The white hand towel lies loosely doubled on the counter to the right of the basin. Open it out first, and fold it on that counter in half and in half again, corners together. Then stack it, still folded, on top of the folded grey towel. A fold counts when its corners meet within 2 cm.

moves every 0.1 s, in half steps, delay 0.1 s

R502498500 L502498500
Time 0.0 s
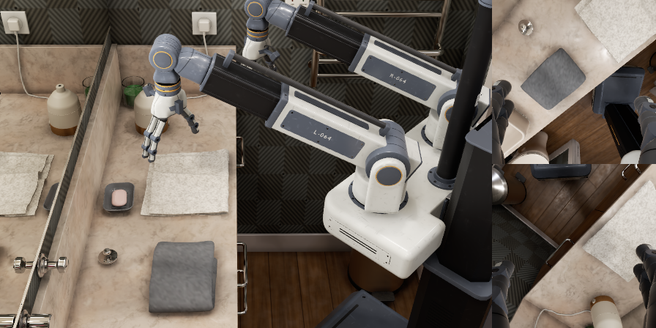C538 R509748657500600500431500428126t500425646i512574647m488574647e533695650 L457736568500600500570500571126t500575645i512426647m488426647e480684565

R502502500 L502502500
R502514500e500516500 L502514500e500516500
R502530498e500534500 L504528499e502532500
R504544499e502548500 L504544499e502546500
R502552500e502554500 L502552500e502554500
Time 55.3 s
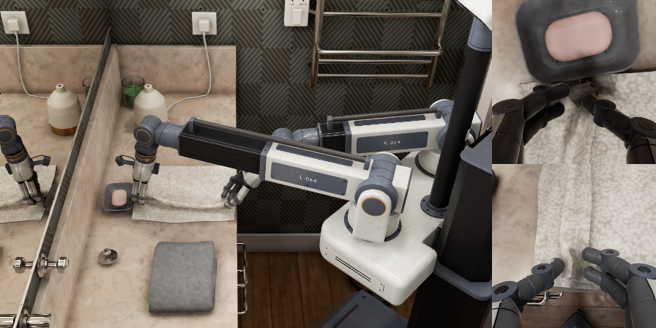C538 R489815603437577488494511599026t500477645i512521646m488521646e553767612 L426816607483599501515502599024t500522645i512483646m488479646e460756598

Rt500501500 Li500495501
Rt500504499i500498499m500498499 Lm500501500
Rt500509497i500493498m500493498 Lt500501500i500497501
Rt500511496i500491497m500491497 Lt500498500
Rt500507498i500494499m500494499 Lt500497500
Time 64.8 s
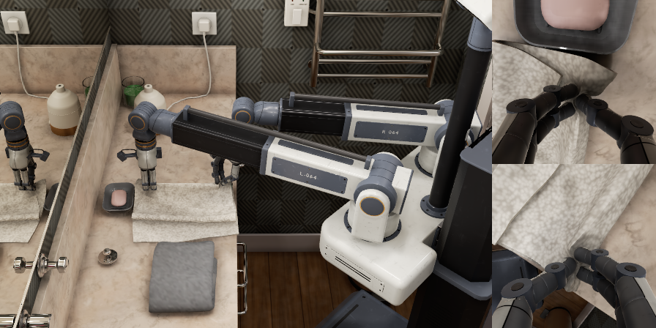C538 R485806618476597490437492577000t500494645i512508647m488509647e525749623 L433807613499600501488499599000t500510645i512496647m488495647e457747603

R503404456484508497500 L505404464511506506500
R504404454484510499500 L504402460511506506500
R503404456484510501500 L502402460511506506500
R503404456485510503500 L503404458509506504500
R504404454487508505500 L503404458511506504500
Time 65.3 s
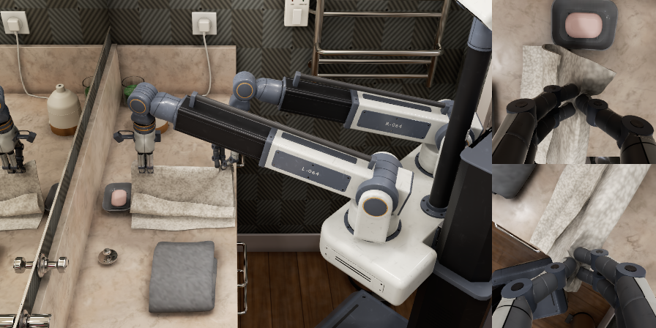C538 R486781606475594479444503582000t500494645i512508647m488509646e526730619 L433782603494599511494489599000t500510645i512496647m488495647e460727589

R504406454486508507500 L503404458511504504500
R503410456486508507500 L502408460512504502500
R502418460488508508500 L501418465512504502500
R503432466491506506500 L502432470510504502500
R503448476493504505500 L503448478505502503500
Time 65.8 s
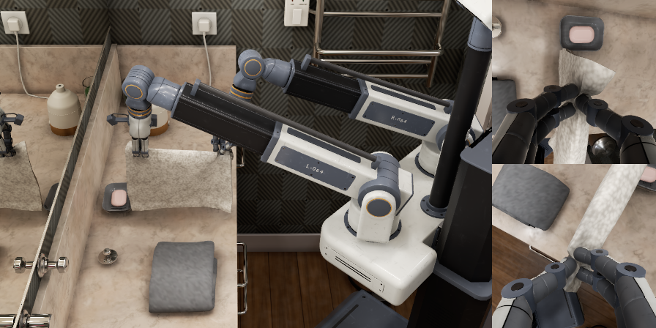C538 R486760595467590472449508586000t500494645i512508647m488509646e529714613 L433761593492597521498479598000t500510645i512497647m488495647e461710576

R503466486495502503500 L502466488504502503500
R503484495498502502500 L503484495
hold
hold
hold
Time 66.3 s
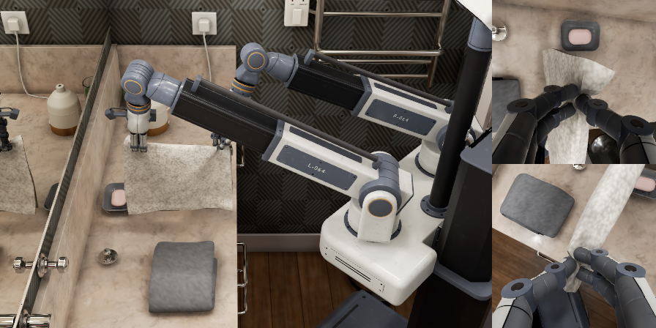C538 R486756593466589470450510586000t500494645i512508647m488509646e530711612 L433757592491597522499478597000t500510645i512497647m488495647e461706574

hold
hold
hold
hold
hold
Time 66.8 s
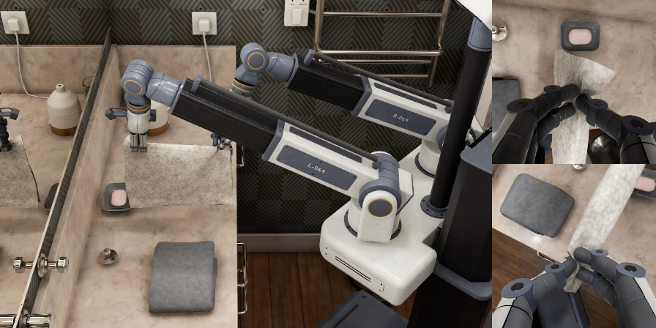C538 R486756593466589470450510586000t500494645i512508647m488509646e530711612 L433757592491597522499478597000t500510645i512497647m488495647e461706574

hold
hold
hold
hold
hold
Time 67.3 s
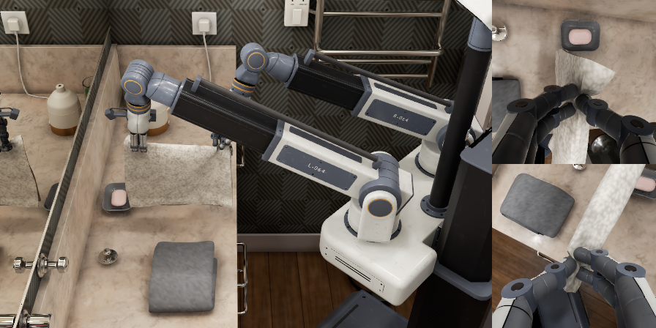C538 R486756593466589470450510586000t500494645i512508647m488509646e530711612 L433757592491597522499478597000t500510645i512497647m488495647e461706574

hold
hold
hold
hold
hold
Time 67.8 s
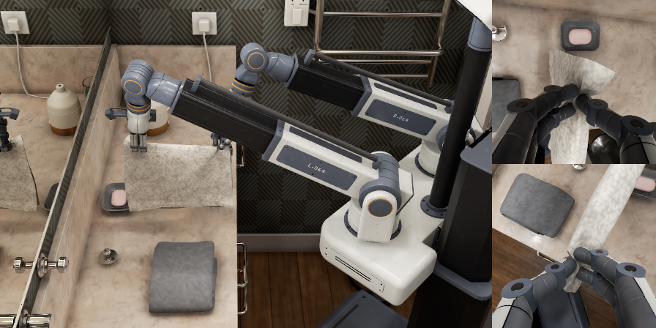C538 R486756593466589470450510586000t500494645i512508647m488509646e530711612 L433757592491597522499478597000t500510645i512497647m488495647e461706574

hold
hold
hold
hold
hold
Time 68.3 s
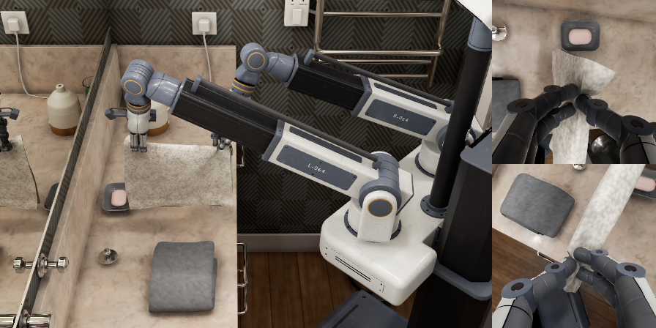C538 R486756593466589470450510586000t500494645i512508647m488509646e530711612 L433757592491597522499478597000t500510645i512497647m488495647e461706574

hold
hold
hold
hold
hold
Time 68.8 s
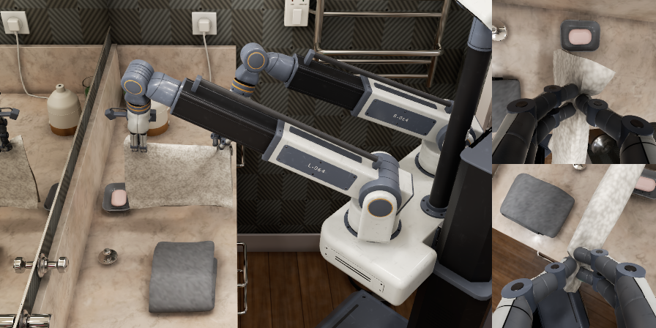C538 R486756593466589470450510586000t500494645i512508647m488509646e530711612 L433757592491597522499478597000t500510645i512497647m488495647e461706574

hold
hold
hold
hold
hold
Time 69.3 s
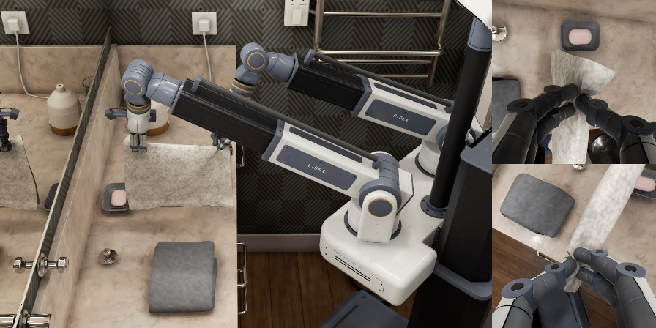C538 R486756593466589470450510586000t500494645i512508647m488509646e530711612 L433757592491597522499478597000t500510645i512497647m488495647e461706574

hold
hold
hold
hold
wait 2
R507518504499500504500 L505518503
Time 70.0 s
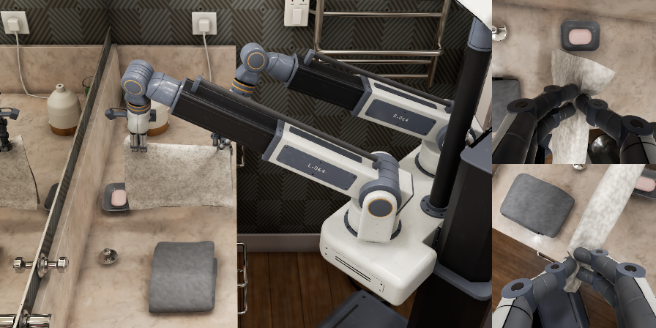C538 R486756593466589470450510586000t500494645i512508647m488509646e530711612 L433757592491597522499478597000t500510645i512497647m488495647e461706574

R512544509499500506500 L509544508
R513568523500502508500 L509568524502500500500
R510578539504504509500 L508580540504500501500
R506582559513504507500 L506582560505500503500
R503578572519502506500t500530480 L503580574507500504500
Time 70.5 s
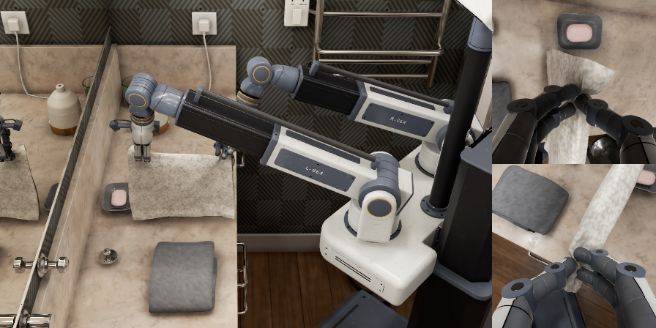C538 R487769598461588471451506587000t500494645i512508647m488509646e535723615 L434770596491597523499476597000t500510645i512497647m488495646e463718577

R501574582522502505500 L499574582507500504500
R501572584524502503500 L498572585507500504500
R501570584526502503500 L500568588509500504500
R501570584526502503500 L500570586509500504500
R501570582529502500500 L499572584507500504500
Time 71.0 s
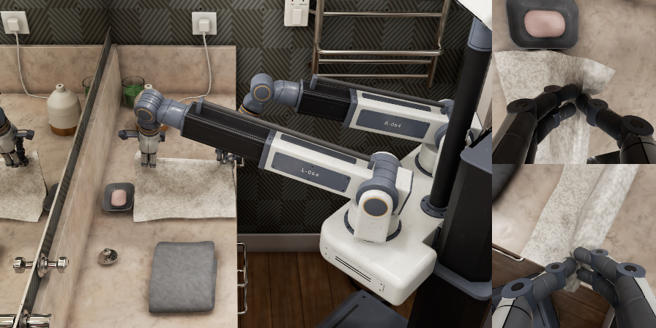C538 R487789618458590489452488587000t500495645i512508647m488509646e538739623 L434790617489595530500470595000t500510645i512497646m488495646e464736591

R500572580529502498500 L497572581507500504500
R500566569528500496500 L497566571
R502556560524500495500 L499556561504500503500
R502546549518500494500 L500546549
R502540541513502495500t500529480 L499540543
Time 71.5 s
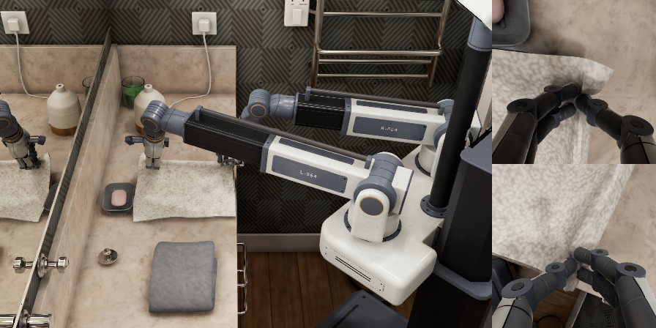C538 R486808639460591511452469582000t500495645i512508647m488508646e536755630 L433809638487593534501466594000t500510645i512497646m488495646e464754608

R501532533511500494500 L499532535
R502526527509500496500 L500526529502500500500
R503514517 L501512515
L501504504
hold
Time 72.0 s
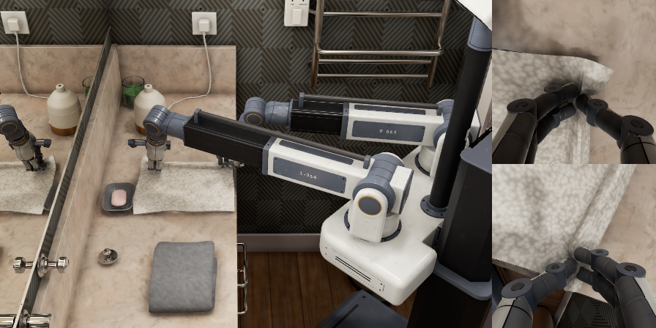C538 R486816647464591518451465580000t500495645i512508647m488508646e534760632 L433817645487593535501465594000t500510645i512497646m488495646e463759612

hold
Ri500473485m500476487 Lt500472482i500523486m500523486
Rt500518487i500482490m500484491 Lt500481488i500514491m500514491
Rt500497497i500501497m500502498 Lt500499497i500495498m500495498
Rt500482500i500514499m500514500 Lt500513501i500481500m500482500
Rt500480502i500517500m500516501 Lt500516502i500479501m500481501
Rt500481502i500516501m500516501 Lt500517503i500481501m500483501
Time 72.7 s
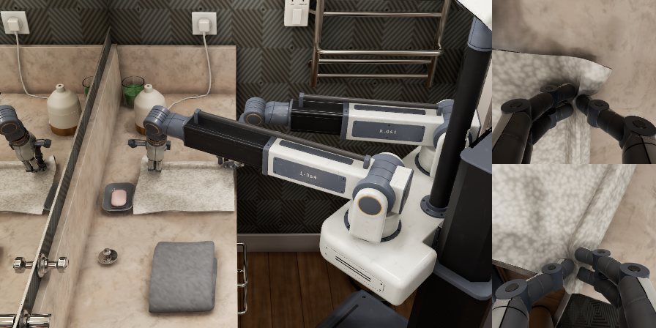C538 R486816647464591518451465580011t500486644i512513646m488515646e534760632 L433817645487593535501465594011t500515644i512488646m488487646e463759612

Rt500492501i500508501m500507501 Lt500507501i500492501m500492501
Rt500499500i500502500m500502500 Li500498500m500498500
Rm500499500 Lt500499500
Li500501500
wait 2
R502476498 L502476500
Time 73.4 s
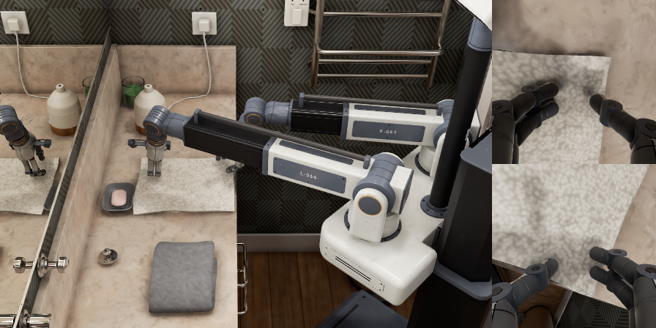C538 R486816647464591518451465580032t500475646i512524647m488524647e534760632 L433817645487593535501465594033t500525646i512476647m488476646e463759612

R503456495 L501454494
R504450470493502503500 L500448471496500499500
R506458444487502505500 L498456442491500496500
R509474418482504508500 L497474418487500495500
R510488402477504512500 L496488405483500494500
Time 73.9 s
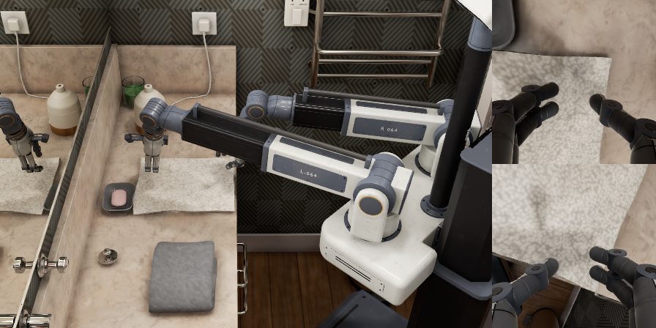C538 R487806636461591512453469583032t500475646i512524647m488524647e536752627 L432807635488595530500470595032t500525646i512476647m488476646e461750606

R510498396475504513500 L493496396483500492500
R510500396473504513500 L493498396483500492500
R512500394473504513500 L493498396481500492500
R512498394475504513500 L493498396481500494500
R510498396475506513500 L493498396481500494500
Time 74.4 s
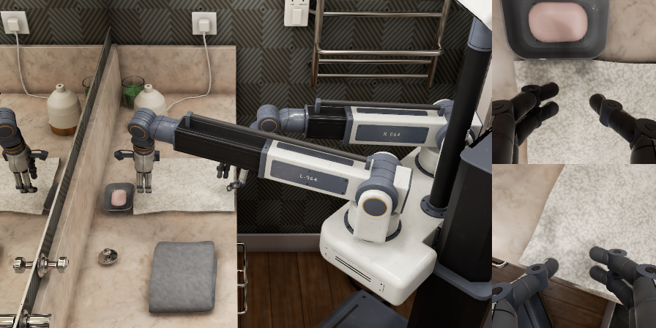C538 R489806611451587495459482590032t500475646i512524647m488524647e543754616 L429808610494598516499484599032t500525646i512476647m488476646e458749594

R509498398475506511500 L495498397483500492500
R510500406475504511500 L495498407483500492500
R510500416478502510500 L495498417485500495500
R509498437484502509500 L497498438488500498500
R507498457489502506500 L499496457492500498500
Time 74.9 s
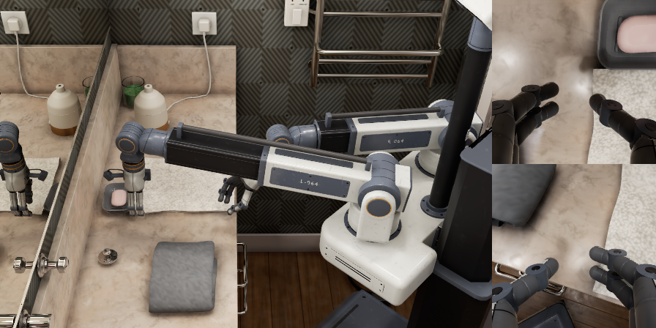C538 R490806585442579480464498593032t500475646i512524647m488524647e550758602 L427808585499600502498498600032t500525646i512476647m488476646e452748578

R505498478 L501496478
L501496494498500500500
hold
hold
hold
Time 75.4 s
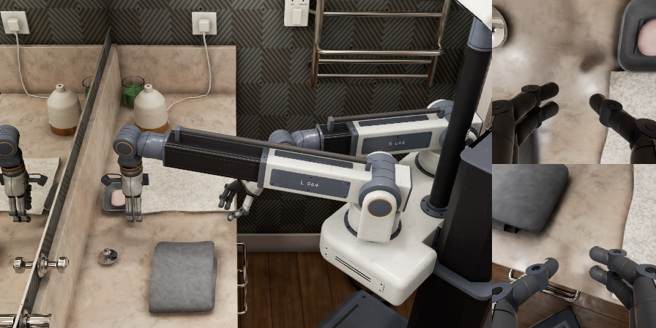C538 R490806582441578478465500594032t500475646i512524647m488524647e551759600 L427808582500600500499500600032t500525646i512476647m488476646e452748577

R505516503 L500520502
R509536506 L499542504
R509544508 L501550504
R505542507 L503542505
R503530507 L503530507
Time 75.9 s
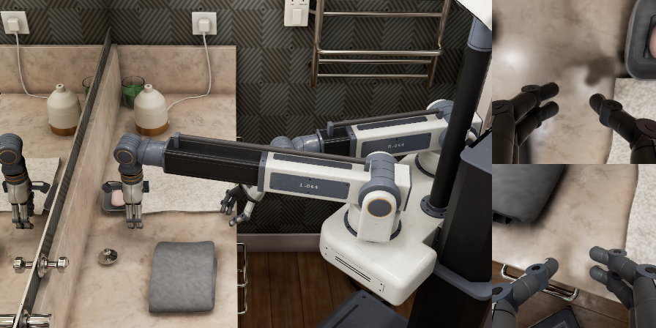C538 R491815584441578478465500593032t500475646i512524647m488524647e552766601 L427817583500600500499500600032t500525646i512476647m488476646e451756578

R502520509 L502518511
R503508515 L501508516
R502502521 L502502521
R501498523 L501498523
R501496523 L501496523
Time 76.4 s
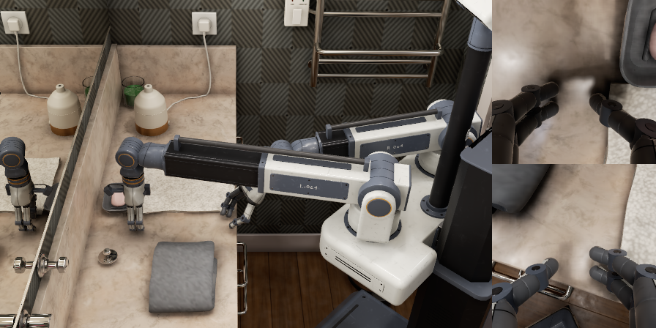C538 R491818587441578478465500594032t500475646i512524647m488524647e552768604 L427820587500600500499500600032t500525646i512476647m488476646e451759581

R501496523 L501496523
R501496523 L501496525
R502498521 L501496523
R503498517 L501496516
R502498511 L502496509
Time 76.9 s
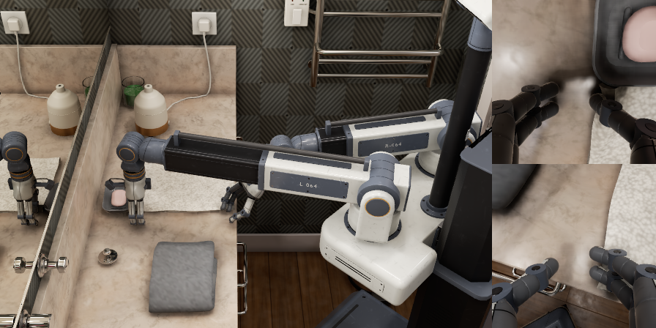C538 R491818592441578478465500593032t500475646i512524647m488524647e552768608 L426820592500600500499500600032t500525646i512476647m488476646e451759585

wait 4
L502498500
hold
R502496498 L502496498
R504492493 L502492492
R503484486 L503484486
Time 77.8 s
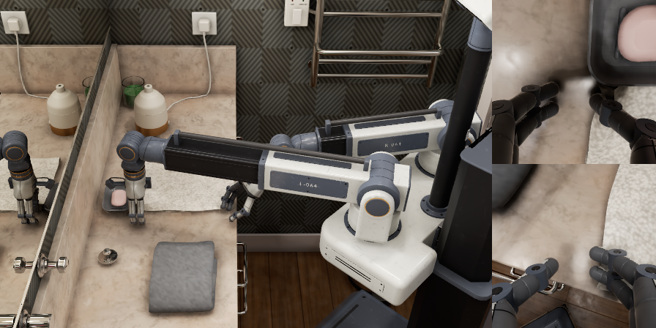C538 R491818593441578478465500594032t500475646i512524647m488524647e552768609 L426820592500600500499500600032t500525646i512476647m488476646e451759586

R502472482 L502472480
R502460480 L503458478
R502450480 L503450478
R502452482 L504450482
R503460486 L502458488
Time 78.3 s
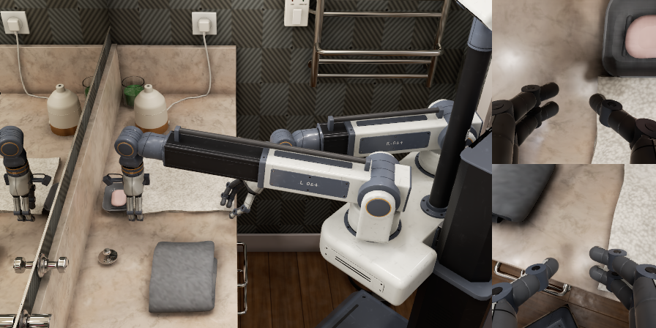C538 R491809588441578478465500594032t500475646i512524647m488524647e552762605 L426812587500600500499500600032t500525646i512476647m488476646e451752582

R502472492 L502470492
hold
hold
hold
R501498504502486500500t500502500i500498500m500498500 L504498503500512500500t500499500i500501500m500501500
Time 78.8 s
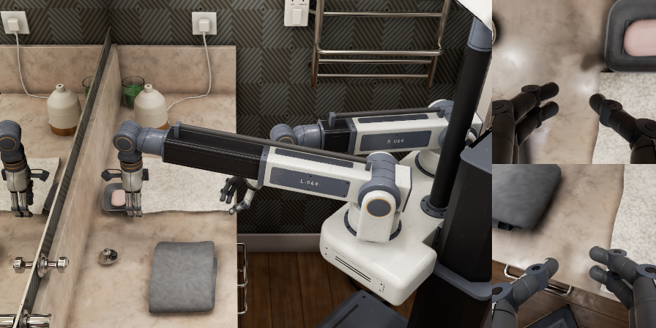C538 R491805587441578478465500594032t500475646i512524647m488524647e552758604 L426807586500600500499500600032t500525646i512476647m488476646e451748580

R500498510506472499500t500506499i500495499m500496499 L505498505498522500500
R497500514509466498500t500501500i500499500m500499500 L507498506498530500500
R497500516511464498500 L507498506498532500500
R497498516511462498500 L507498506498534500500
R497498514509462498500 L507498508498534500500
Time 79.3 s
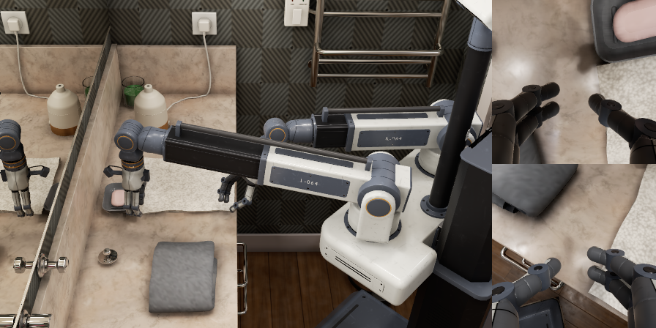C538 R490805590451581468439494579028t500477645i512523647m488522646e546757611 L427808587500600499524501597031t500524646i512477647m488477646e452748582

R495498513509462498500 L507498506498532498500
R495500513511462498500 L507498506498532498500
R497500514511464498500 L507498506500532500500
R497500514509464498500 L507498506500534500500
R497498514509462498500 L507498506498534500500
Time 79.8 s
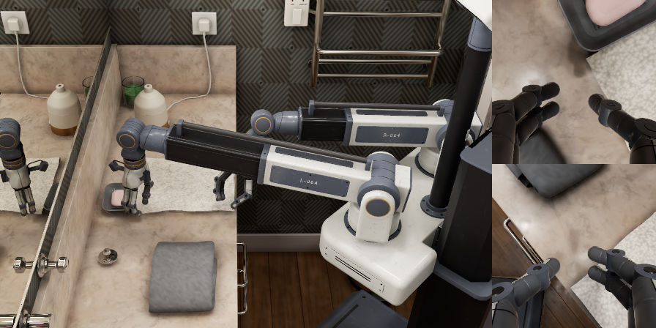C538 R489806593464585461417489554029t500476645i512523647m488523647e537755617 L429808588500600498551502586030t500524646i512477647m488477646e453748584

R495500515511462498500 L507498506498532500500
R495500513511462498500 L507498506498532500500
R498498512511462498500 L507496506498532500500
R498498512509464498500 L507496506498532500500
R497500514509464498500 L507498506500534500500
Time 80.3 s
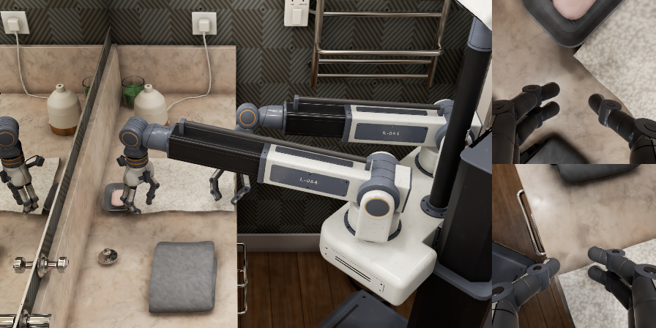C538 R488806596479589459403487522029t500476645i512523647m488523647e526754620 L430808590500600496574503567030t500524646i512477647m488477646e454748586

R495500513511462498500 L507498506500534500500
R495498513511462498500 L507498506498532500500
R496498511511462498500 L507498506498532500500
R498498512511464498500 L507498506498532500500
R498498510509468498500 L507498504498528500500
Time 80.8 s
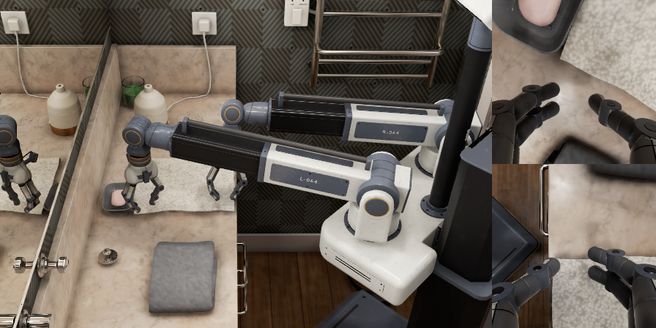C538 R487807599493592462401488491029t500476645i512523647m488523647e518752621 L431809591499600495589503545030t500524646i512477647m488477646e456749587

R498498510506474499500 L505498503498524500500
R499498506504484499500 L504496503500514500500
R502498502 L504496501
hold
hold
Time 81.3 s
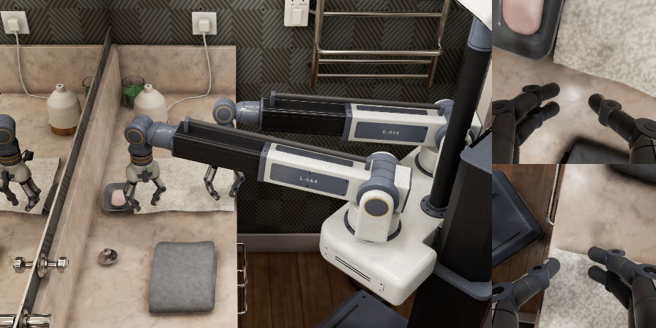C538 R487807601499594466404490475029t500476645i512523647m488523647e512752621 L432809592498600495595503532030t500524646i512477647m488477646e457749588

R501516494 L501516513
R501534488 L499534522
R501544488 L499542522500502500500
R500540490 L501538516
R501534494 L502534511
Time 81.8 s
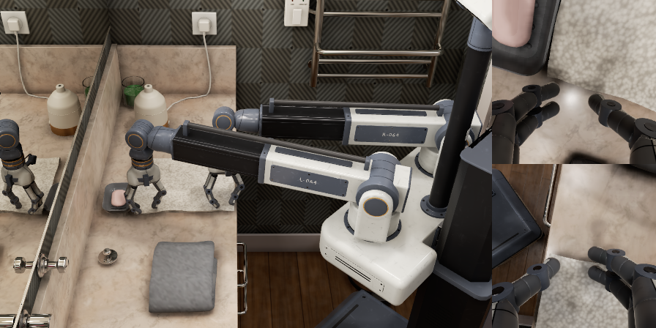C538 R486815599500594466404490475029t500476645i512523647m488523647e512759619 L431817596498600495595503532030t500524646i512477647m488477646e456756591

R503528496 L503528505
R504516499 L502516500
R504506499t500499500
hold
hold
R498506500500498502500t500503501i500495500m500495500 L504504499500496500500t500496500i500505500m500504500
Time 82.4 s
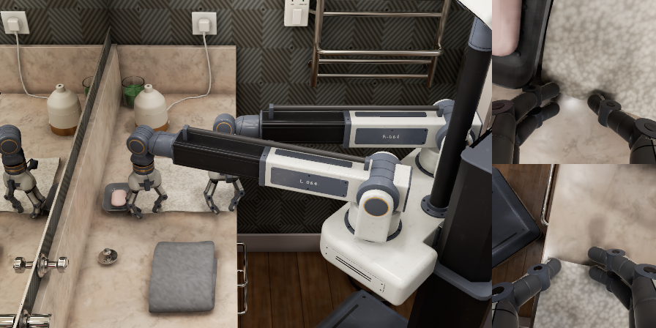C538 R486819599499594466404490475028t500478645i512523647m488523646e512761619 L431820596499600495595503532030t500523645i512477647m488477646e456759592

R496506499499494504500 L506504499500492502500
R494506499499490504500i500495500 L508504500500490502500i500505500m500504500
R494506499501488504500t500504500i500495500m500496500 L508504500500488502500t500496501i500505500m500504500
R494506499501488506500t500504500i500495500m500496500 L508504500500486502500i500505500m500504500
R494506499501486506500i500495500m500496501 L508504500500484502500t500497501i500505500m500504500
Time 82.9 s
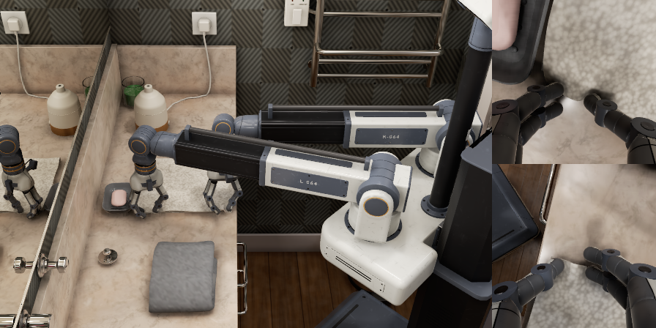C538 R485819598499594466406487468018t500482645i512517647m488518646e511761619 L433820596499600495592503539019t500518645i512483647m488482646e458759592

R494506501500482508500t500503501i500495500m500496501 L508504502499482504500t500496501i500505500m500504500
R494506501500480508500t500503501i500495500m500496501 L508504502499478504500t500496501i500505500m500504501
R496506501500476510500i500495500m500496500 L508504502499474504500t500497501i500505500m500504500
R494506499499472512500t500503501i500495500m500496500 L508504502499470504500t500496501i500505500m500505500
R496506499500476510500t500503501i500495500m500495500 L506504501500474502500t500496501i500506500m500506500
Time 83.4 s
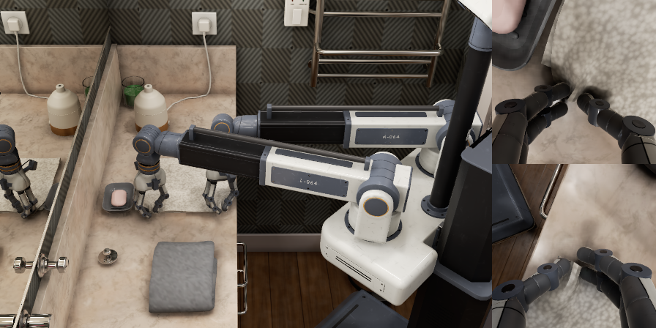C538 R484819599497594466414480452005t500489645i512510647m488512646e511762619 L435820597497600495583505556006t500511645i512489647m488487647e461759592

R496506499500482508500t500503501i500495500 L504504501500480502500t500496501i500506500m500505500
R498506500t500503501i500494500m500495500 Lt500495500i500507499m500505500
R498506500500496502500t500498500i500494499m500499499 Lt500500499i500508499m500506500
Rt500505498i500495498m500494498 L500506498t500501500i500503499m500506500
Rt500517492i500486493m500484493 Li500503498m500506499
